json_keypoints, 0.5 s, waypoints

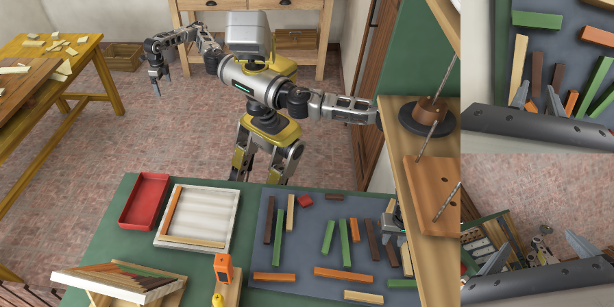R 199 -453 175, 0 0 -100, -87 -50 0, 110. L 159 691 65, 0 0 -100, 57 -82 0, 34. Base. Camera 828 750 1049, -44 -53 -72, -71 70 -8
{"right": {"points": [198.8, -452.6, 294.9, 254.9, -420.2, 174.8, 142.3, -485.0, 174.9]}, "left": {"points": [158.4, 690.8, 185.0, 173.9, 669.0, 65.0, 143.4, 713.3, 65.1]}, "base": [0.0, 0.0, 0.000]}

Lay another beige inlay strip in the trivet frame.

{"right": {"points": [199.1, -451.7, 294.4, 254.6, -419.0, 174.0, 142.6, -485.0, 174.7]}, "left": {"points": [134.0, 731.0, 158.9, 148.8, 708.8, 38.8, 117.9, 752.8, 39.0]}}
